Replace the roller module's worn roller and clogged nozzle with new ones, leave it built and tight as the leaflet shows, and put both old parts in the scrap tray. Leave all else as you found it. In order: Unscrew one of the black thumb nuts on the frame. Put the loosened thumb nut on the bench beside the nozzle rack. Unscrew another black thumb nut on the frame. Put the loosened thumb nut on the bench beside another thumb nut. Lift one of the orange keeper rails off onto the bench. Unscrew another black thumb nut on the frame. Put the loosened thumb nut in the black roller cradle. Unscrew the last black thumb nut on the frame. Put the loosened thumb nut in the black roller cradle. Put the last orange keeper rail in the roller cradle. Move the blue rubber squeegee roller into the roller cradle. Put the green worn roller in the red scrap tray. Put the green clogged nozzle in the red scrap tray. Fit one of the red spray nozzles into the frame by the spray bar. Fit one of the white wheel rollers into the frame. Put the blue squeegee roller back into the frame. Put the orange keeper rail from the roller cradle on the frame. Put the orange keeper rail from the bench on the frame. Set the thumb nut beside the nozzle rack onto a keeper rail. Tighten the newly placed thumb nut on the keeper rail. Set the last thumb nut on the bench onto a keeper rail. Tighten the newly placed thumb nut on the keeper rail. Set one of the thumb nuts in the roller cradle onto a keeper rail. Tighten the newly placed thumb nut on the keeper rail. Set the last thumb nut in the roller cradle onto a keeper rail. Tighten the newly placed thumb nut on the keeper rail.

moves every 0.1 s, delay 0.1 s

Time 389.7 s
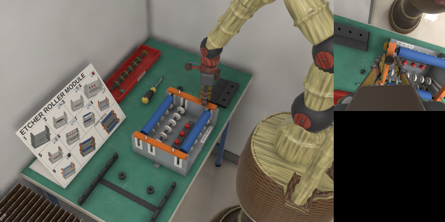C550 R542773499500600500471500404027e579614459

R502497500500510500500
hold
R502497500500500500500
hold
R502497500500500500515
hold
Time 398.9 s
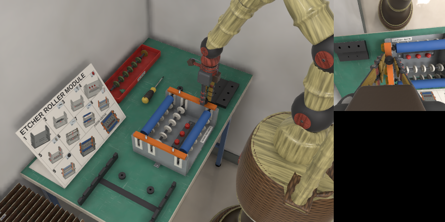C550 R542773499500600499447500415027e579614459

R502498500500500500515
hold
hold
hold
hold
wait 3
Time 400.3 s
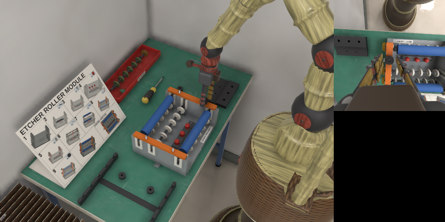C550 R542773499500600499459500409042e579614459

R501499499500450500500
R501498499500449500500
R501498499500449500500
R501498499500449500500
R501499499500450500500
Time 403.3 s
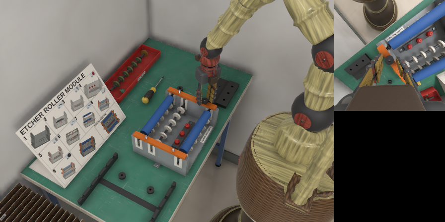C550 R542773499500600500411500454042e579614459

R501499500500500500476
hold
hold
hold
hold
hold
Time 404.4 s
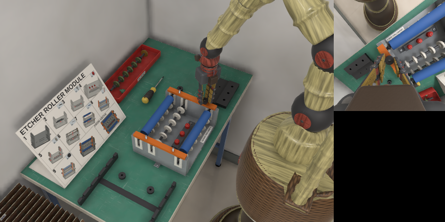C550 R542773499500600500412500453027e579614459

hold
R501498499500522500500
R501498499500543501500
R501498499500550501500
R501498499500550500500
R501498499500551501500
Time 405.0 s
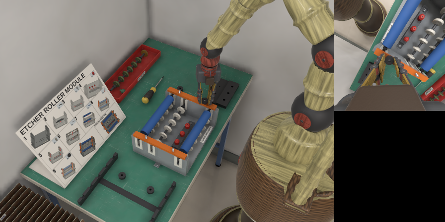C550 R542773499500600500400500501027e579614459

R501498499500551501500
R501498499500551500500
R501498499500551501500
R500498499500551501500
R500498499500551500500
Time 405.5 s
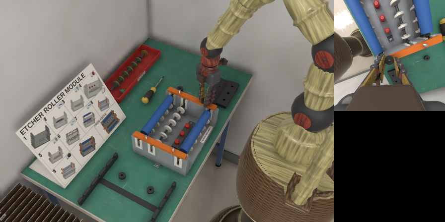C550 R543773499500600500444500583027e579614459

R500498499500551500500
R500498500500551501500
R500498500500550501500
R500498500500550500500
R500498500500551500500
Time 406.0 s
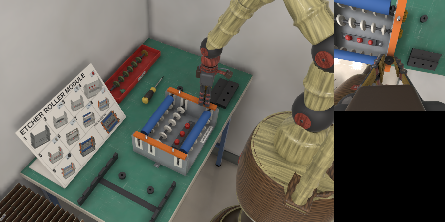C550 R543773499500600500535500594027e579614459

R500497500500551500500
R500497500500551500500
R500497500500551500500
R501497500500551500500
R501497500501551500500
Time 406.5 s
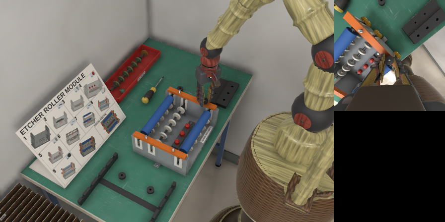C550 R543773499500600500597500525027e579614459

R501497500501551500500
R501497500500551500500
R501497500500551500500
R501497500500550500500
R501497500500550500500
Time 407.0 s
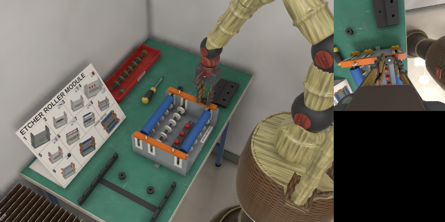C550 R542773499500600500575500434027e579614459

R501497500500551500500
R501497500500551500500
R501497500500551500500
R501497500500551500500
R501497499500547500500
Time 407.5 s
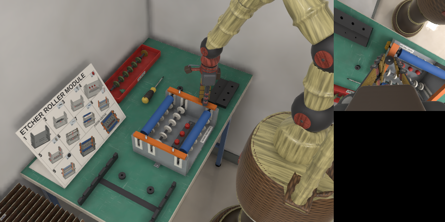C550 R542773499500600499490499401027e579614459

R501497499500529500500
R501497499500511500500
hold
hold
R501497499500499500515
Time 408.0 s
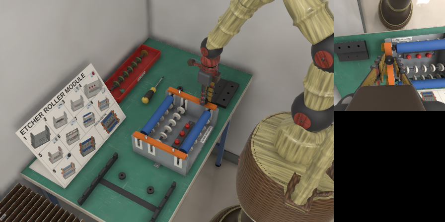C550 R542773499500600499447500415027e579614459

hold
hold
hold
hold
hold
hold
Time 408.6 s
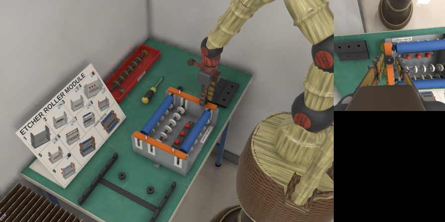C550 R542773499500600499447500415040e579614459

hold
hold
hold
R501499499500497500500
R501499499500480500500
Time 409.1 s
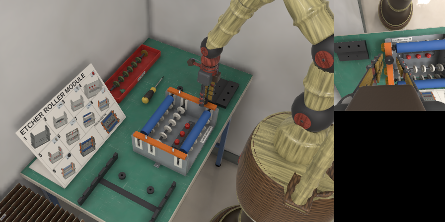C550 R542773499500600499447500415042e579614459

R501499500500460500500
R501499500500451500500
R501499499500450500500
R501498499500450500500
R501498499501450500500
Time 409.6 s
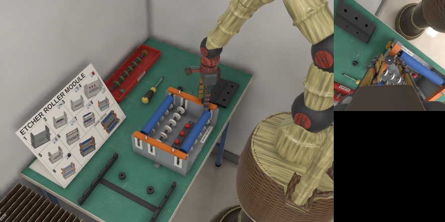C550 R542773499501600500522500403042e579614459

R501498499500450500500
R501499499500451500500
R501499500500451500500
R501499500500450500500
R501498500500450500500
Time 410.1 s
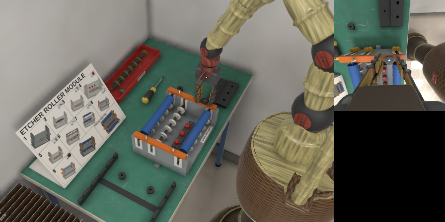C550 R542773499501600501592500461042e579614459

R501498499500450500500
R501498499500450500500
R501499499500450500500
R501499500500450500500
R501499500500450500500
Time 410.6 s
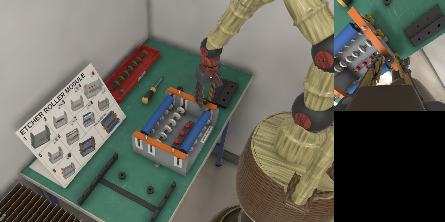C550 R543773499500600501585500552042e579614459

R501498500500450500500
R501498499500450500500
R501498499500450500500
R501499499500450500500
R501499499500450500500
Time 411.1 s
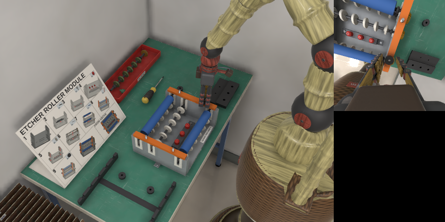C550 R543773499499600500508500600042e579614459

R501499499500451500500
R501498500500451500500
R501498500500453500500
R500499499500471501500
R500499499500490501500
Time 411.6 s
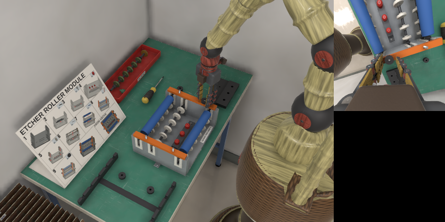C550 R543773499500600499428500569042e579614459

hold
R501498499501500500476
hold
hold
R501499500
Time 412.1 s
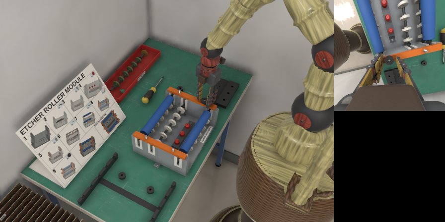C550 R543773499499600500425499566042e579614459

hold
hold
hold
hold
hold
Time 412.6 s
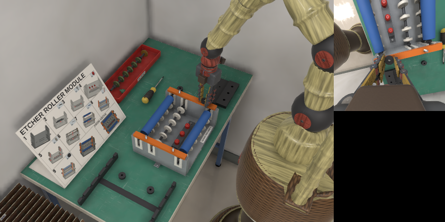C550 R543773499499600500425499567028e579614459

hold
hold
hold
R501498499500521500500
R501498499500543500500
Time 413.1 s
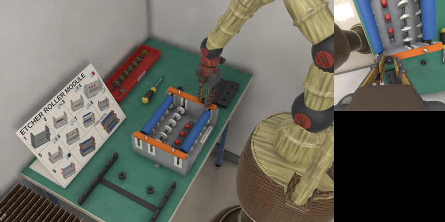C550 R543773499499600500428499569027e579614459

R501498499500551500500
R501498500500551500500
R501498500500550500500
R501498500500550500500
R501498500500551501500
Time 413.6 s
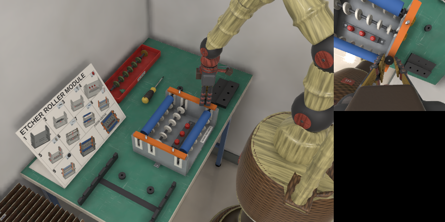C550 R543773499500600500514500599027e579614459

R501498499500551501500
R501498499500551500500
R501498499500547500500
R501498499500530500500
hold
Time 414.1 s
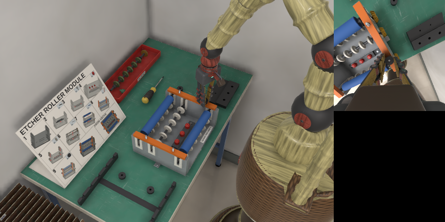C550 R543773499500600501586500551027e579614459

hold
hold
R501498499500519500500
R501498499500539501500
R501498499500546501500
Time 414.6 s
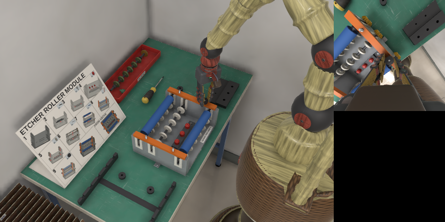C550 R543773499500600501596500529027e579614459

R500498499500543500500
R500498499500527500500
R500498499500511500500
hold
hold
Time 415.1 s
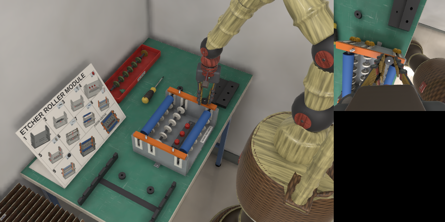C550 R543773499501600501598500480027e579614459

R500498499500520500500
R500498499500539501500
R500498500500547501500
R500498500500544500500
R501498501500528500500
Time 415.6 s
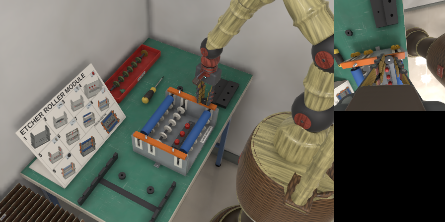C550 R542773498500600500579500439027e579614459

hold
hold
hold
R502498501500517500500
R502498501500530500500
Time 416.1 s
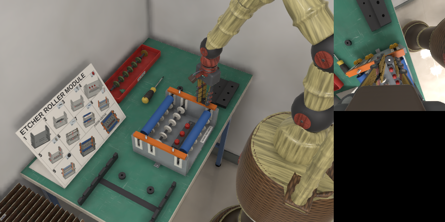C550 R542773498500600500561500421026e579614459

R502498501500524500500
hold
hold
hold
R502498500501502500516
hold
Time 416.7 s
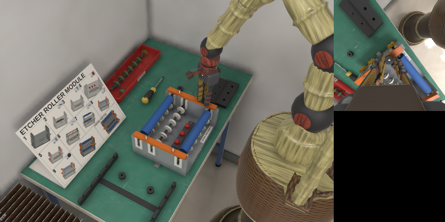C550 R542773499500600500539500408027e579614459

hold
hold
hold
hold
hold
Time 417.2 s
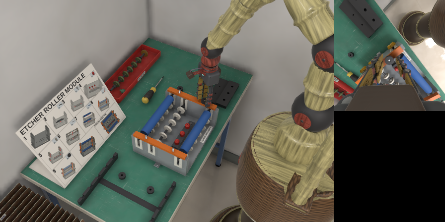C550 R542773499500600500538500407041e579614459

hold
hold
hold
R501493500500495500500
R501487500500491500500
R501484499500490500500
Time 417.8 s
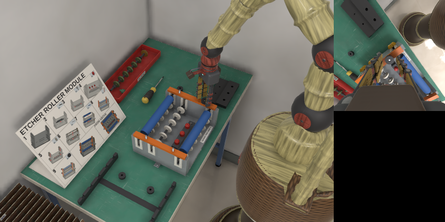C550 R542771499500600500542500409043e579614459

R501485499500491500500
R500491500500494500500
hold
R501499499
hold
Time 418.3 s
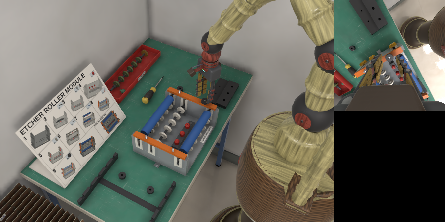C550 R542767499500600500552500414043e582611456

R501498501500499500500
R498499508500493500500
R495499516500487500500
R493500519500484500500
R493500519500484500500
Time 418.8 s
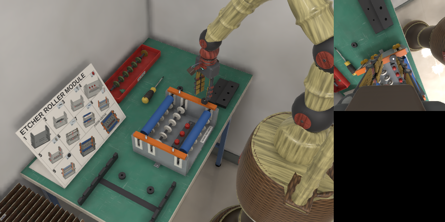C550 R541767504500600500562500422043e581612458

R494499519500484500500
R494498519501483500500
R494499518501483500500
R494499518500484500500
R493499519500484500500
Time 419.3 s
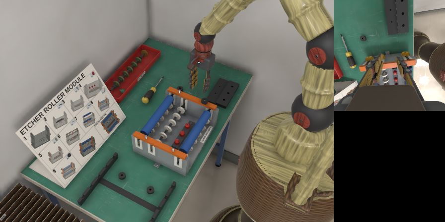C550 R537768514501600500584500445043e578615464

R493499519501484500500
R493499519501484501500
R494499519500484501500
R494499519500484500500
R494500517501484500500
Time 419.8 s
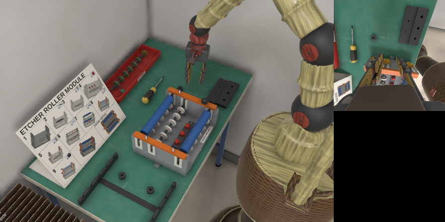C550 R533768525500600500596500473043e575619471

R493503514501484500500
R493506511501484500500
R493509509500483500500
R493509509500483500500
R494509509501484501500
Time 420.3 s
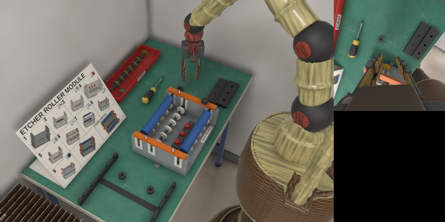C550 R529772533501600500600499504043e572624477

R494508510501484501500
R494508509500484500500
R493509510500484500500
R493509510501484500500
R494509509501484500500
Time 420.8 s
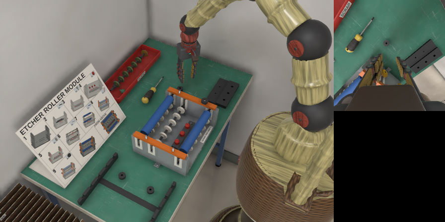C550 R525778539500600500594500534043e568630482

R493508509501484501500
R494509509500484501500
R494508510500484501500
R494509509501483500500
R496510506501483500500
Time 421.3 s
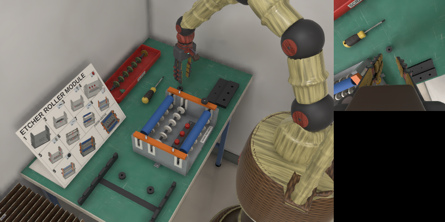C550 R521783545499600500579500561043e565637487

R497512502501483500500
R498512500500483500500
R499512500500483500500
R499512501501483501500
R499512501501483501500
